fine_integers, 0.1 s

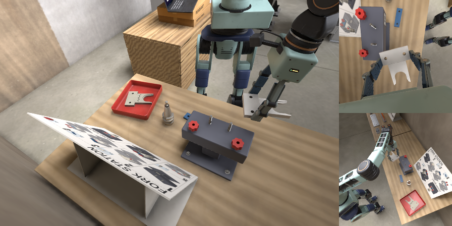R 623 9 193, -1 -17 -98, -100 9 0, 89. Camera 1001 -170 579, -63 -13 -76, -13 99 -7
62316,855,19300,20321,-22192,1776,8897

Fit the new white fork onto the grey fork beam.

62863,-448,19900,22157,-20495,1935,7900
